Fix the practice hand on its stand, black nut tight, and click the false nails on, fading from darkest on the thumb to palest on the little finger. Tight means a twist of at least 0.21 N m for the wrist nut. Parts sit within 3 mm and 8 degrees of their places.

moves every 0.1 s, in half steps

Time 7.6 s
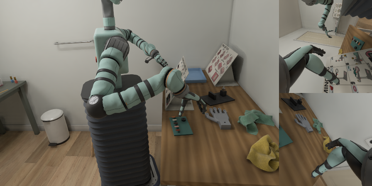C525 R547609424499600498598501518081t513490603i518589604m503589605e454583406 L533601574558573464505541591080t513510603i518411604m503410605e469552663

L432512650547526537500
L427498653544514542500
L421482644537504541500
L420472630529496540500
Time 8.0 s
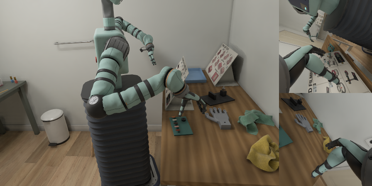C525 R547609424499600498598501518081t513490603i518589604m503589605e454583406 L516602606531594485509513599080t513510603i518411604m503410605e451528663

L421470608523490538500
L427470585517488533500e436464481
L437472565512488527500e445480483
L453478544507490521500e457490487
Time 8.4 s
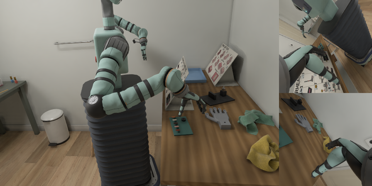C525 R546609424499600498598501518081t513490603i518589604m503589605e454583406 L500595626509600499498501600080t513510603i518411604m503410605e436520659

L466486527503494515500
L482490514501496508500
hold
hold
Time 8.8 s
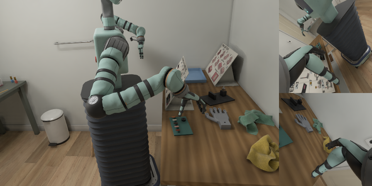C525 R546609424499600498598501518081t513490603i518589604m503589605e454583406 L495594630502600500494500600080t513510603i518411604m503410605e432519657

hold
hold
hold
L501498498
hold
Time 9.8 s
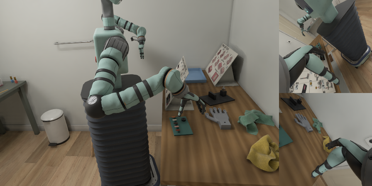C525 R545609423499600499599501517081t513490603i518589604m503589605e452583406 L496594629502600500496500600080t513510603i518411604m503410605e434519658

B500502477
B500503470
B501503464
B501503458
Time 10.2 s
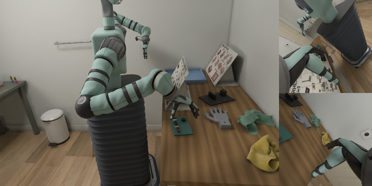C525 R535609417499600499600501508081t513490603i518589604m503589605e441583408 L505594627502600500505500600080t513510603i518411604m503410605e445519660

B500504452
B500505446
B501505441
B501505436
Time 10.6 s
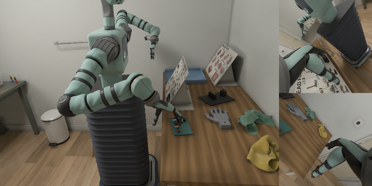C525 R516609407499600499600501491081t513490603i518589604m503589605e421583414 L520594619502600500521500598080t513510603i518411604m503410605e467519662

B501505432
B501506429
B501507426
B501507422
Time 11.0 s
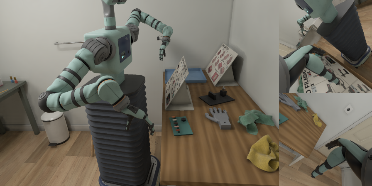C525 R487609399499600499595501470081t513490603i518589604m503589605e397583427 L538594605502600499542500591080t513510603i518411604m503410605e496519658

B501506421
B501506420
B501507418
B502507418
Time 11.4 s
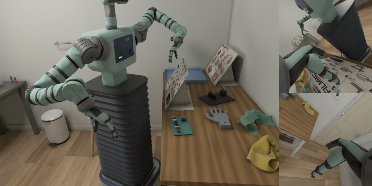C525 R454609398498600499585501447081t513490603i518589604m503589605e373583447 L555594584502600499564500577080t513510603i518411604m503410605e527519647

B502507419
B501507420
B501506422
B501506424
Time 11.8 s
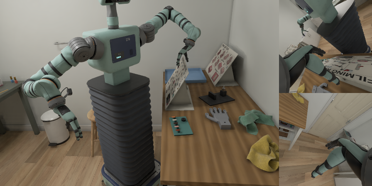C525 R422608405498600500569501427081t513490603i518589604m503589605e355583473 L566594561501600498581500559080t513510603i518411604m503410605e554519628

B501506426
B501506430
B501505434
B501505438
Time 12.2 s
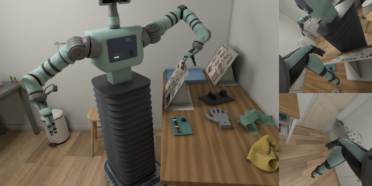C525 R395609418498600500551501414081t513490603i518589604m503589605e346583499 L570594538501600498592500540080t513510603i518411604m503410605e574519606

B500505443
B500504449
B501504455
B501503461
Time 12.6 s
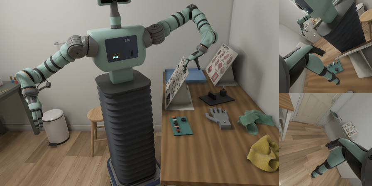C525 R378609431498600500536501407081t513490603i518589604m503589605e342583519 L570594521501600498597500525080t513510603i518411604m503410605e584519588

B500503467
B500502474
B500502480
B500501487
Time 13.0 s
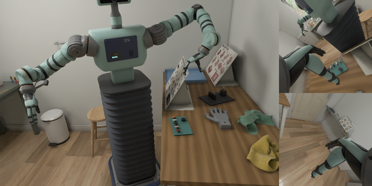C525 R370609439498600501528501404081t513490603i518589604m503589605e342583530 L569594512500600498599500516080t513510603i518411604m503410605e589519577

hold
hold
hold
R500500500e488478503 L500500500
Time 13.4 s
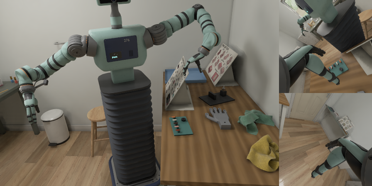C525 R369609440498600501527501404081t513490603i518589604m503589605e341583531 L568594511500600498599500515080t513510603i518411604m503410605e589519576

R500510500e465434506 L500510500e496494489
R499522502e459414504 L500520500e492484478
R500520500e470422497 L500520500e488484476
Re482438494 L500508500e488478480
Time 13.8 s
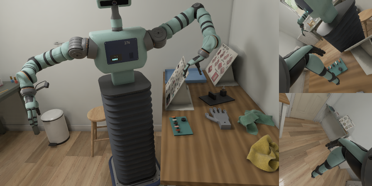C525 R369613440498600501527501404081t513490603i518589604m503590605e334567531 L568598512500600498599500515080t513510603i518411604m503410605e588516573

Le493482487
hold
R500498503
hold
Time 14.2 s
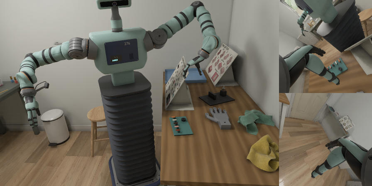C525 R369613440498600501527501404081t513490603i518589604m503590605e333563530 L568598511500600498599500515080t513510603i518411604m503410605e587514571

L503498500
L522492492500506500500
L543490483500512500500
L557514479500516500500
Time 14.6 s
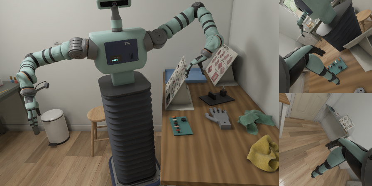C525 R369613440498600501527501404081t513490603i518589604m503590605e333563531 L573597510500600498599500511080t513510603i518411604m503410605e589516570

L564544479500520500500
L570570478501522498500
L572586475501524498500
L571590474501524498500
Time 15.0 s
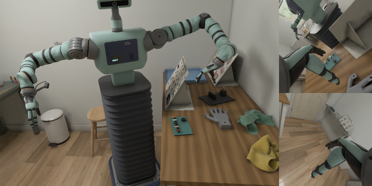C525 R369613440498600501527501404081t513490603i518589604m503590605e333563531 L588611505499600498600501494080t513510603i518411604m503410605e597535561

L570588476500524497500
L560582478500522497500
L548576484501516496500
L536572490501510496500
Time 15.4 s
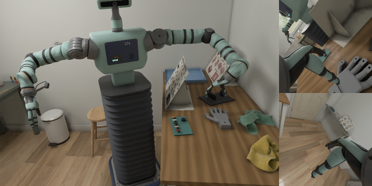C525 R369613440498600501527501404081t513490603i518589604m503590605e333563531 L602630500498600499598501479080t513510603i518411604m503410605e600554550

L526568492500506497500
L522564494500504497500
L519562495
L516552495500502497500
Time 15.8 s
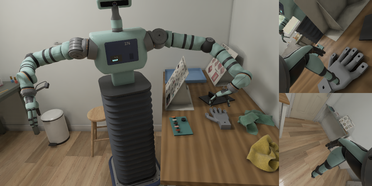C525 R369613440498600501527501404081t513490603i518589604m503590605e333563531 L607645498498600499597501475080t513510603i518411604m503410605e598566541

L514538495
L507520498
hold
hold
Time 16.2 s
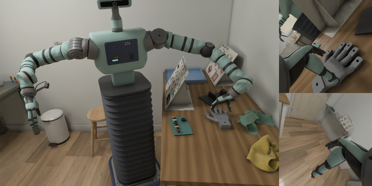C525 R369613440498600501527501404081t513490603i518589604m503590605e333563530 L609651498499600499597501475080t513510603i518411604m503410605e596570537

L499496502498502499500
hold
L500498500
L501510498
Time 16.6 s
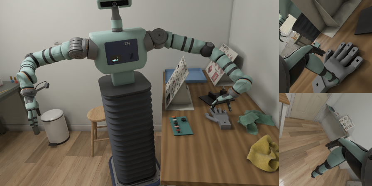C525 R369613440498600501527501404081t513490603i518589604m503590605e333563530 L609651498500600499597500474080t513510603i518411604m503410605e596570538

L501524498
L501530498
L498532499
L497528500
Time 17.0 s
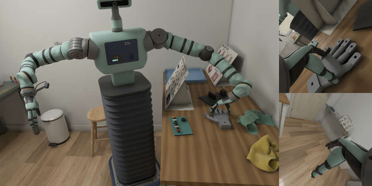C525 R369613440498600501527501404081t513490603i518589604m503590605e333563530 L609658497499600499597500474080t513510603i518411604m503410605e594576534

L499522502
L500512503
hold
hold
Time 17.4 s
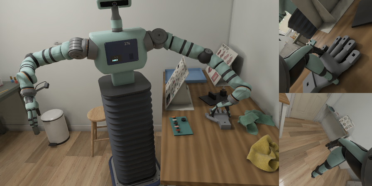C525 R369613440498600501527501404081t513490603i518589604m503590605e333563530 L609661497499600499597500474080t513511603i518410604m504411605e592578532

Lm500502500
Lm500505500
hold
Lm500505500
Lt500494502i500504502m500502501
Lt500491502i500506502m500502500
hold
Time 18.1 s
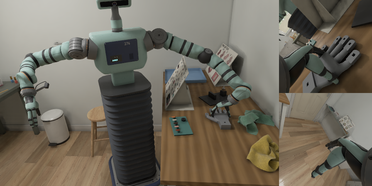C525 R369613440498600501527501404081t513490603i518589604m503590605e333563530 L609661497500600499597500474080t513510603i518411604m504414605e592578532

L500496500m500503500
L500488500t500492502i500506502m500504500
L500476500t500492502i500507502
L499464502t500487503i500511503m500508500
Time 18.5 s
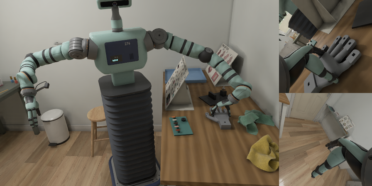C525 R369613440498600501527501404081t513490603i518589604m503590605e333563530 L609659497500600499597500474080t513509603i518411604m504415605e593576533

L497456500t500485503
L497468500t500483503i500510502
L497486500500500500500
L499494502t500481503i500511502m500508500
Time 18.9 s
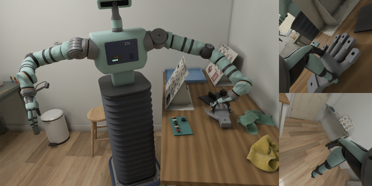C525 R369613440498600501527501404081t513490603i518589604m503590605e333563530 L609653497500600499597500474080t513509604i518413605m504416605e595572536

Lt500480504i500512503
L499494502
L499486504493496502500t500478504i500513503m500509501
L501476508489494504500t500476504m500510500
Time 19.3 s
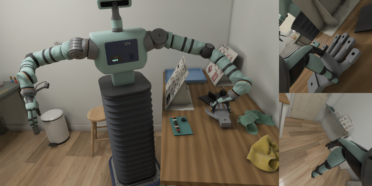C525 R369613440498600501527501404081t513490603i518589604m503590605e333563530 L609653497499600497597500475080t513510603i518413605m504416605e596571538

L502468514484492505500t500475504i499515503
L502462514481490505500t500474504i499516503m500511500
L501464511482490507500t500473504
L501470508485492506500t501472503i500517503m500512500
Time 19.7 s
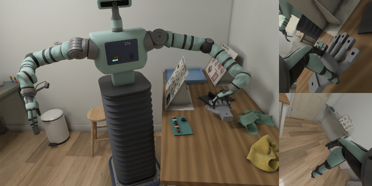C525 R369613440498600501527501404081t513490603i518589604m503590605e333563531 L610646499496599484598501482080t513509604i517413605m504416605e598566547

L501482506490496503500t501470503i500518503
L499492502
Lt500468503i499519503m499513500
hold
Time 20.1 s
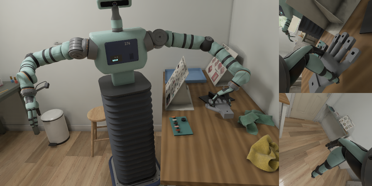C525 R369613440498600501527501404081t513490603i518589604m503590605e333563531 L610644500496598480599501483080t513508604i518413605m504416605e598564550

L500494503500498500500t500466502i499520503m500514500
L502482520500486500500t500465502i500521503
L504470541500470500500t500464502i500522503m500515500
L507466559500454500500t500463502i500523503
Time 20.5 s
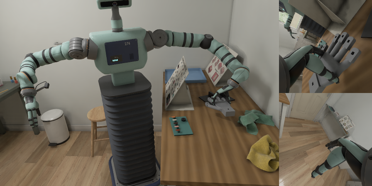C525 R369613440498600501527501404081t513490603i518589604m503590605e333563530 L611641504498598480600501495080t513508604i518414605m504416605e599560556

L510468569499440502500t500462501i500524503m500516499
L507476569499436502500t501460501
L507482566502438501500
L508484562502440501500t501458500i499526502m499517499
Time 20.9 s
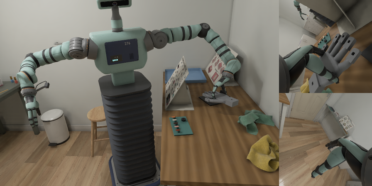C525 R369613440498600501527501404081t513490603i518589604m503590605e333563531 L613637518507598482591501541080t513508604i518414605m504416605e597544569

L509482557499440502500
L509484557499440502500t501456500i499526503m500518499
L507486559500442500500
L507486559502442501500
